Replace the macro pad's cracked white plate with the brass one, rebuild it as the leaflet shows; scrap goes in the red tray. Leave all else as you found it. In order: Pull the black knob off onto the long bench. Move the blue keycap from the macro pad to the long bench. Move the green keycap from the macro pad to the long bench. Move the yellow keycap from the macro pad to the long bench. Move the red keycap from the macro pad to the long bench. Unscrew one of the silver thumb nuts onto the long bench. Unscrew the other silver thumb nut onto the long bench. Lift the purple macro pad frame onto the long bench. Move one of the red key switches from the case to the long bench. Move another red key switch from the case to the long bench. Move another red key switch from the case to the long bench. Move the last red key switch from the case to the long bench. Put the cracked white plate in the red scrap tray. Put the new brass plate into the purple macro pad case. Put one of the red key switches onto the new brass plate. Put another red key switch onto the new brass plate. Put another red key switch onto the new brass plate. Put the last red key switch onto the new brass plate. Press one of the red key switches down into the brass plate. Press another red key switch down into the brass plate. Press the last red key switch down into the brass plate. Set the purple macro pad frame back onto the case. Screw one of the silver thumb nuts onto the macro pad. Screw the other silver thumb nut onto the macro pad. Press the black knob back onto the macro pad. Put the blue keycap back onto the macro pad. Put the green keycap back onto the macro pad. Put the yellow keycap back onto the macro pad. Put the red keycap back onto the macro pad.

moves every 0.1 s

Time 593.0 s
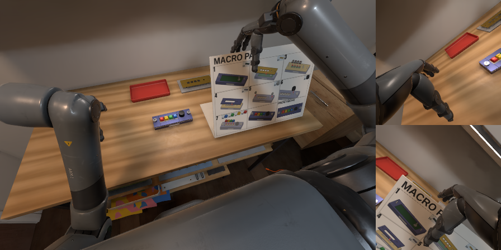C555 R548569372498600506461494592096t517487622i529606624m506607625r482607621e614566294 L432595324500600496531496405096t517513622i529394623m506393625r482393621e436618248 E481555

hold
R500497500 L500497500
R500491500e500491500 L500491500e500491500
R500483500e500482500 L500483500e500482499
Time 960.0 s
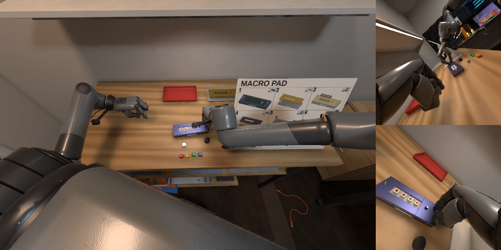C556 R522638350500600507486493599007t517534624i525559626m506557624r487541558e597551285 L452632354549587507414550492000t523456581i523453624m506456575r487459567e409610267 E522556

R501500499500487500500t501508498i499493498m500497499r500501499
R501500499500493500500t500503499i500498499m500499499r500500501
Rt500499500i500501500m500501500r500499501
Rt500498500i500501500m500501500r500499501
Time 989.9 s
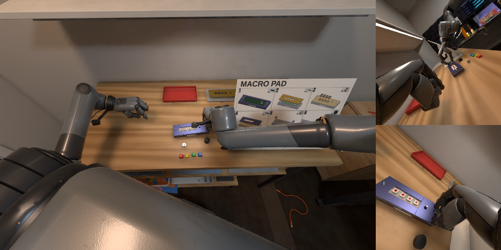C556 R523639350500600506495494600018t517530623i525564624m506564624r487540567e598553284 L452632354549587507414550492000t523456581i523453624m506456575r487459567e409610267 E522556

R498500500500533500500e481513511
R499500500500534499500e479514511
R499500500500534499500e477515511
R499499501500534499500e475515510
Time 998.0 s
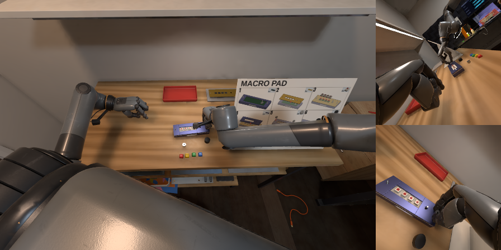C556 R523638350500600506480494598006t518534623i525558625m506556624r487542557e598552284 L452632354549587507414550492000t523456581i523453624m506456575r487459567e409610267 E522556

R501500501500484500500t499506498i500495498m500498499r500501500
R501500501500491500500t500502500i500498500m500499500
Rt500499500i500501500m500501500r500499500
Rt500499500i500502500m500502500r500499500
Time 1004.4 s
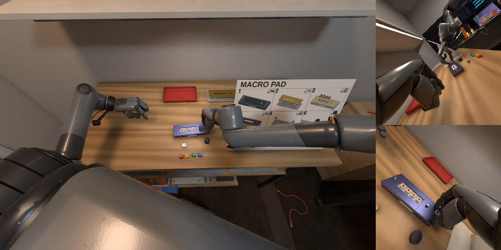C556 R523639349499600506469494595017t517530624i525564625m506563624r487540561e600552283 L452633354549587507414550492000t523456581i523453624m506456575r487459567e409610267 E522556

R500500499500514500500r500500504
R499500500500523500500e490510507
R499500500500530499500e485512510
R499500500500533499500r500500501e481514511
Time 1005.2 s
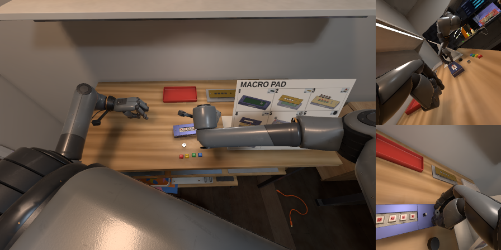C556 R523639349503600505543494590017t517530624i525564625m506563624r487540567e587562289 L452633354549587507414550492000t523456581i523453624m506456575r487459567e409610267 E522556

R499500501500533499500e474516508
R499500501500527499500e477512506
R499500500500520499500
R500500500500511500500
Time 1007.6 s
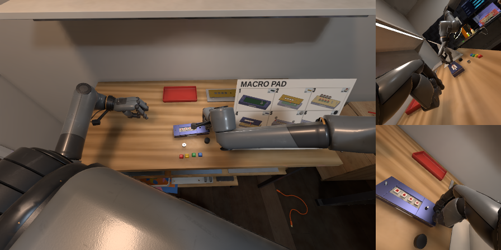C556 R523639349500600507483493598006t516535623i524558625m506558624r487541558e598555284 L452633354549587507414550492000t523456581i523453624m506456575r487459567e409610267 E522556

R502500500500481501500
R501500501500488500500t500505499i500496499m500498499
R501500501t500499500i500499500m500499500r500499501
Ri500501500m500501500
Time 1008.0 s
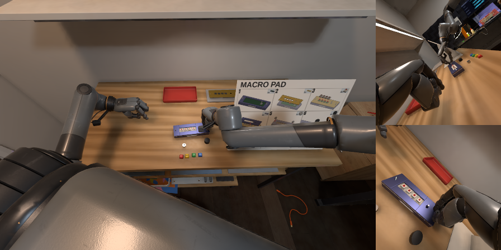C556 R522639349499600507469493595007t516534624i525559626m506558624r487541557e600552283 L452633354549587507414550492000t523456581i523453624m506456575r487459567e409610267 E522556

Rt500499500i500502500m500502500
Rt500498500i500502500m500503500
Rt500498500i500503500m500504500
Rt500495500i501506499m500505500r500500503
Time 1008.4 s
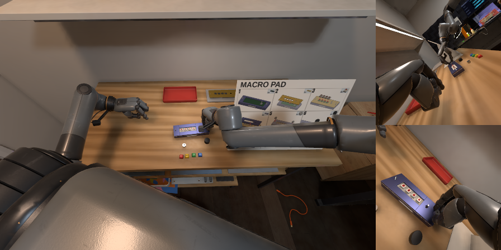C556 R523639350499600507469493595012t517532624i525561626m506561624r487540558e600552283 L452633354549587507414550492000t523456581i523453624m506456575r487459567e409610267 E522556

Rt500497500m500503500r500500505
Ri500502499r500499506
Rr500500505
R500500499500503500500r500500504
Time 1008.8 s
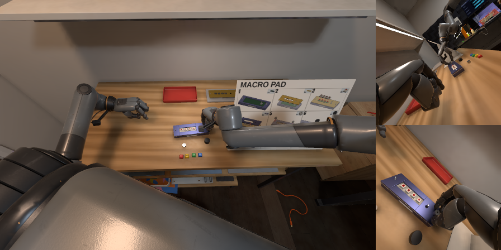C556 R523639350499600507470493595019t516529624i525565625m506564624r487540565e600552283 L452633354549587507414550492000t523456581i523453624m506456575r487459567e409610267 E522556

R500500499500510500500i500499500
R500500499500519500500e493507505
R499500500500527500500e488510508
R498499501500532500500e483513510
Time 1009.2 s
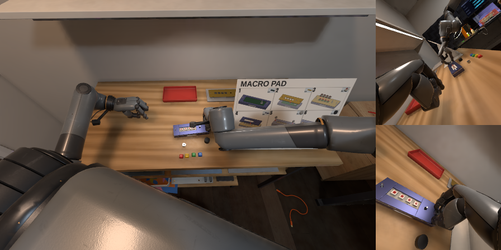C556 R523639349501600506501494600018t516529624i525564625m506564624r487540566e597555285 L452632354549587507414550492000t523456581i523453624m506456575r487459567e409610267 E522556

R499500500500534500500e480514511
R500500500500534500500e478515511
R500500501500534499500e476516511
R500499501500534499500e474515510
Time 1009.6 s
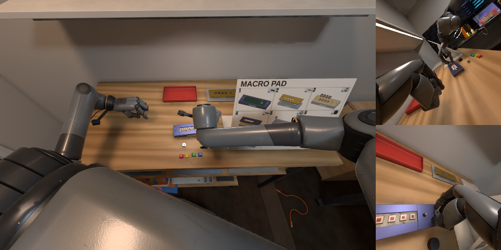C556 R523638349504600505549494587018t516529624i525564625m506564624r487540566e589561289 L452632354549587507414550492000t523456581i523453624m506456575r487459567e409610267 E522556

R499500501500534500500e473515509
R499500501500530500500
R499500500500523499500
R500500500500515499500
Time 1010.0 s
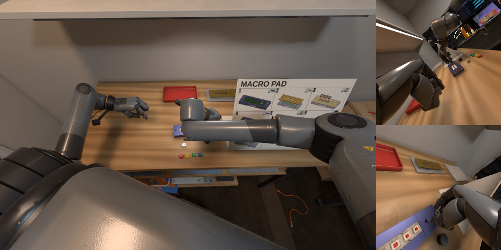C556 R523639348505600504579494561018t516529624i525564625m506564624r487540566e579567291 L452633354549587507414550492000t523456581i523453624m506456575r487459567e409610267 E522556

hold
hold
R500499500500500500500t500504500i500497500m500498500
Rt500506500i500495500m500496500
Rm500495500
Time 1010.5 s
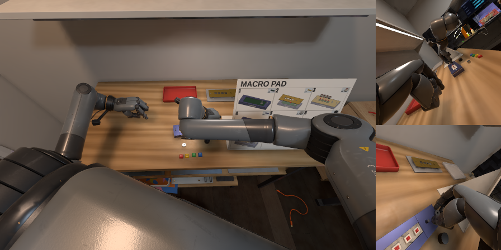C556 R523639348506600503581494559016t516531624i525563625m506563624r487540566e578568292 L452632354549587507414550492000t523456581i523453624m506456575r487459567e409610267 E522556

Rt500506500i500495500m500495500
Rt500500499i500495500m500495500
Rt501504498i500498499m500499499
Rt501508497i500497498m500498498r500501498
Rt502513496i500496498m500497498r500500497
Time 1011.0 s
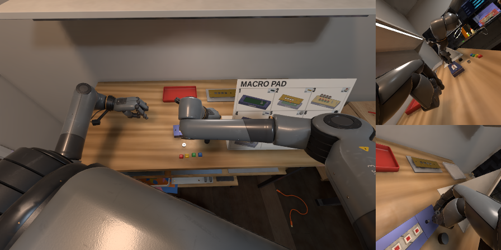C556 R523639348506600503581494559009t517534623i525559624m506559624r487540566e578568292 L452633354549587507414550492000t523456581i523453624m506456575r487459567e409610267 E522556

hold
R501500500500495500500t501510498i500496499m500497499r500500497
R501500500500489500500t500507499i500497499m500498499r500500497
R501499500500483500500
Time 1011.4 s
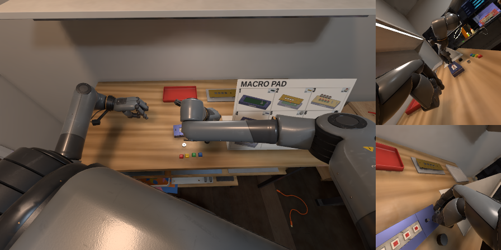C556 R523639349505600504574493567008t517535624i525559625m506559624r487540562e579567291 L452632354549587507414550492000t523456581i523453624m506456575r487459567e409610267 E522556

R501500500500479500500t500509498i500496499m500497499r500500497e516488497
R501500499500477500500t501508497e517486496
R501500499500476500500t501510497r500501497
R501500500500475500500m500496498
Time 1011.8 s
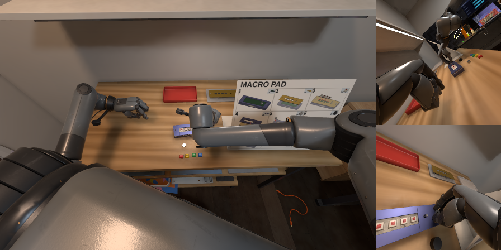C556 R523639349504600505547493588008t517535624i525559625m506559624r487541559e586563290 L452633354549587507414550492000t523456581i523453624m506456575r487459567e409610267 E522556

R501500500500475500500t501510497i500495498r500501498
R501500500500476500500
R502500499500476500500r500501499e517488492
R502500499500476501500r500501499e517487492
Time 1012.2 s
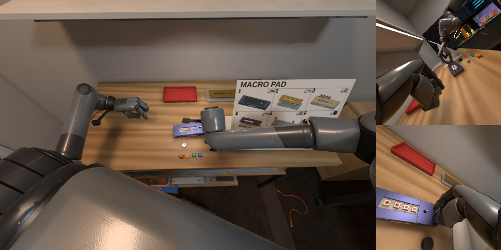C556 R523639349502600507513493599007t517535624i525559624m506558624r487542557e593558287 L452633354549587507414550492000t523456581i523453624m506456575r487459567e409610267 E522556

R502500500500476501500e515488492
R502500500500476500500
R502500500500476500500
R501500501499480500500
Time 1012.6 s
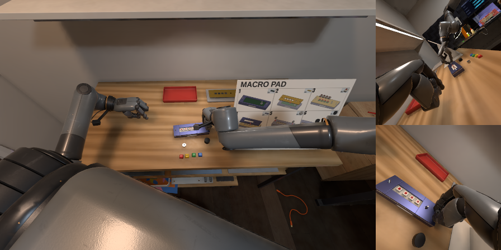C556 R523639349500600507478493597007t517535623i525559624m506558624r486542557e599554284 L452633354549587507414550492000t523456581i523453624m506456575r487459567e409610267 E522556

R501500501500486500500t500507498i500496499m500498499
R501500501500493500500t500503500i500499500m500499500
Rt500499500i500501500m500501500
Rt500499500i500501500m500501500
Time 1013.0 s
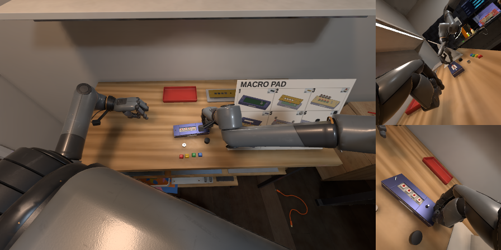C556 R523639350499600506469494595009t517534624i525560625m506559624r486542557e600552283 L452633354549587507414550492000t523456581i523453624m506456575r487459567e409610267 E522556

R501500500t500498500i500502500m500502500
Rt500498500i500503500m500503500
Rt500497500i500503500m500503500
hold
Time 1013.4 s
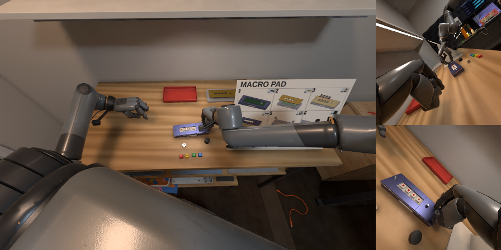C556 R523639350499600506469494595015t517531624i525563625m506562624r486542557e600552283 L452633354549587507414550492000t523456581i523453624m506456575r487459567e409610267 E522556

Rr500499504
Rm500501501r500499505
R500500500500501501500r500500506
R500500499500507501500r500499506
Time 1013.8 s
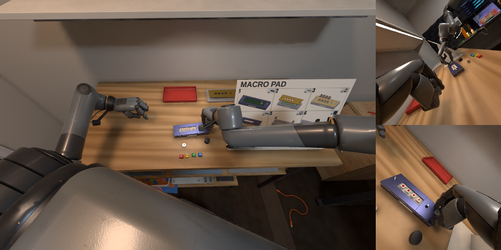C556 R523639350499600506471494596017t517530624i525564625m506563625r487542562e600552283 L452633354549587507414550492000t523456581i523453624m506456575r487459567e409610267 E522556

R501500499500514500500m500501500r500499505
R500500499500523500500e490508507
R499500500500530500500e485510510
R498500501500533499500r500500501e481513511
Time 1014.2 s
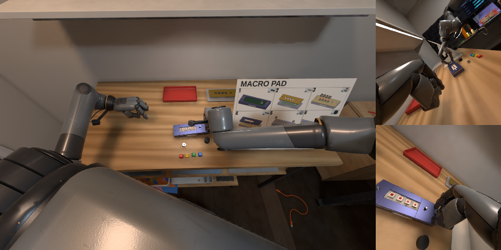C556 R523639349501600506507494600017t517530624i525564625m506564625r487540566e597556285 L452632354549587507414550492000t523456581i523453624m506456575r487459567e409610267 E522556

R499499501500534499500e478515512
R499500500500534499500e477515511
R500500500500534500500e475515510
R499500501500534500500e474515509
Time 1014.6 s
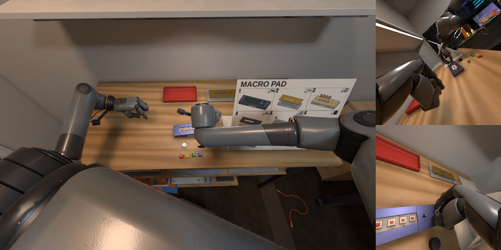C556 R524639349503600505554494584017t517530624i525564625m506564625r487540567e588562289 L452633354549587507414550492000t523456581i523453624m506456575r487459567e409610267 E522556

R499501500500533499500e473516508
R499500500500527499500e477513506
R499500501500519499500e484508504
R500500500500510500500
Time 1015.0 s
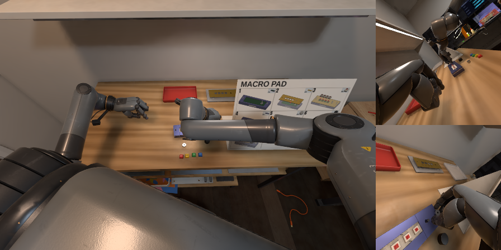C556 R524639348505600503580494560017t517530624i525564625m506564625r487540567e579567292 L452632354549587507414550492000t523456581i523453624m506456575r487459567e409610267 E522556

hold
hold
hold
Rt500504500i500497500m500497500
Rt500506500i500495500m500495500
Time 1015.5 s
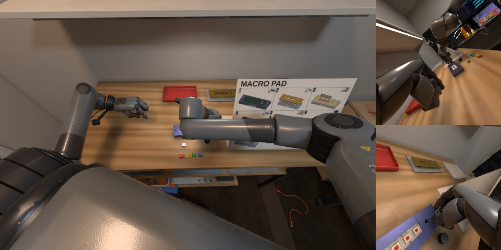C556 R524638348505600503581494559015t517532624i525563625m506563625r487540567e578567292 L452632354549587507414550492000t523456581i523453624m506456575r487459567e409610267 E522556

Rm500495500
Rt500502500i499495500m500494500
Ri500499500m500494500
R500500500500495500500t500500499m500494499
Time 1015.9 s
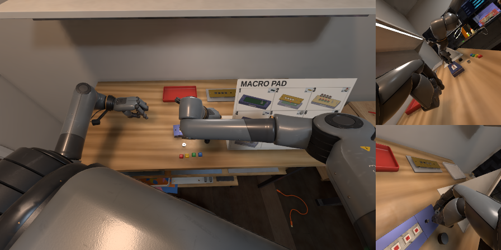C556 R524638348505600503580494560009t516533624i525560625m506557625r487540567e578567292 L452632354549587507414550492000t523456581i523453624m506456575r487459567e409610267 E522556

R500500500500488500500t501506498i500496499m500499499
R500500499500480500500t501511497i500494498m500498498r500500498
R500500499500475500500t501510498m500499499r500500497
R501500499500472500500m500498499e521485494
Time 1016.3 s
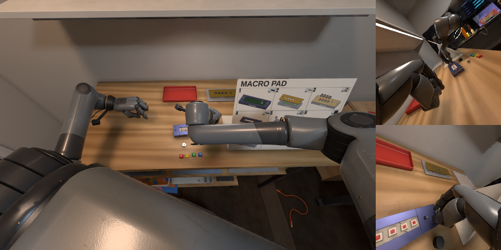C556 R523639349505600505558494581007t517535624i525560625m506557625r487541565e584565290 L452632354549587507414550492000t523456581i523453624m506456575r487459567e409610267 E522556

R502500499500472500500t500509497m500497498r500500497e521484493
R501500500500472500500t500510497i499494498r500500497e521486492
R501500500500472500500t500511497i499493498m500496498e520488491
R501499500500472501500t500511497r500500497e520488490
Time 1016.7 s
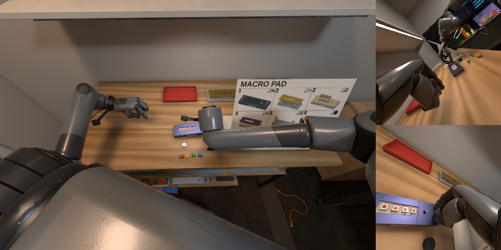C556 R523639349503600506525493597006t517536624i525560625m506557624r487541562e592559287 L452633354549587507414550492000t523456581i523453624m506456575r487459567e409610267 E522556

R502499500500472501500e519487490
R501500500500472500500r500500497e516488491
R501500501500473500500e513488492
R501499501500478500500
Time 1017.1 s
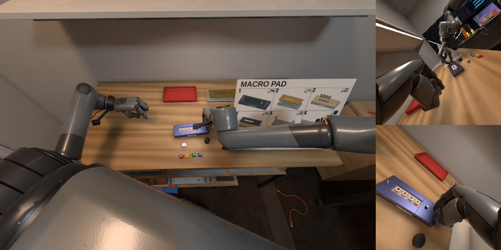C556 R523639349500600507484494598006t517536624i525560625m506557624r487541559e599554284 L452633354549587507414550492000t523456581i523453624m506456575r487459567e409610267 E522556

R501498501500484501500r500501498
R501498501500492501500
hold
R500498500500500500500i499492497r500502499
hold
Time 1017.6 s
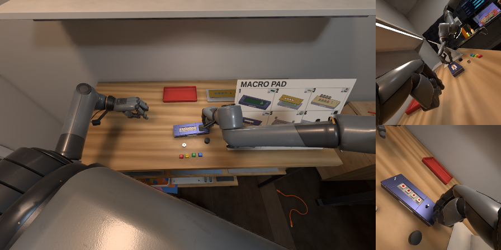C556 R523639350499600506469494595006t517536624i525560625m506557624r486542556e600552282 L452633354549587507414550492000t523456581i523453624m506456575r487459567e409610267 E522556

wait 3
R501500500
Rt500508497i500495498m500497498
R501500499t500503499i500498499m500499499
Rt500499500i500501500m500501500
Ri500501500m500501500
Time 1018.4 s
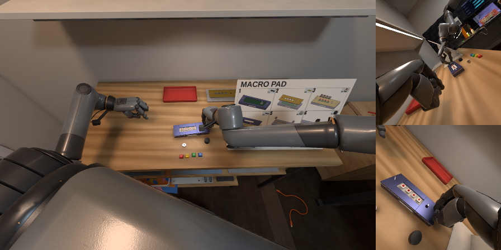C556 R523639350499600506470493595009t517535624i525562625m506558624r486543556e600552282 L452633354549587507414550492000t523456581i523453624m506456575r487459567e409610267 E522556

R500500500t500498500i500501500m500502500
Rt500497500i500502500m500502500
Rt500494500i500504500m500506500r500499502
Rt500495500m500505500r500498506
Rt500497500i500501500r500497506
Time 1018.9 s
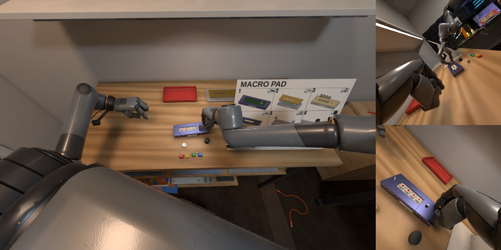C556 R523639350499600506470494595018t517530624i525565625m506563624r487542558e600552283 L452633354549587507414550492000t523456581i523453624m506456575r487459567e409610267 E522556

Rm500501500r500498507
R500500499500501500500r500499505
R500500499500507500500t500501500r500500504
R500500500500514500500
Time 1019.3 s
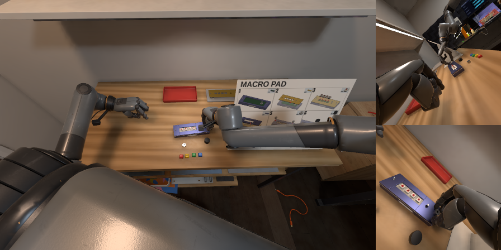C556 R523639350499600506471494596019t517529624i525565625m506564624r487540565e600553283 L452633354549587507414550492000t523456581i523453624m506456575r487459567e409610267 E522556

R499500500500523500500e490509507
R499499500500530500500e485510510
R499499500500533500500e481513511
R499499501500534499500e478514511
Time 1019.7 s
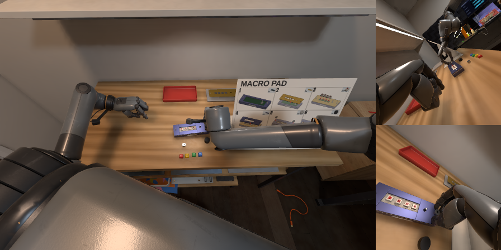C556 R523638349501600506507494600018t517530624i525565625m506564624r487540566e595557286 L452632354549587507414550492000t523456581i523453624m506456575r487459567e409610267 E522556

R499501501500534499500e476515511
R499500501500534499500e475515511
R499500501500534499500e474516509
R499500501500533499500e474515508
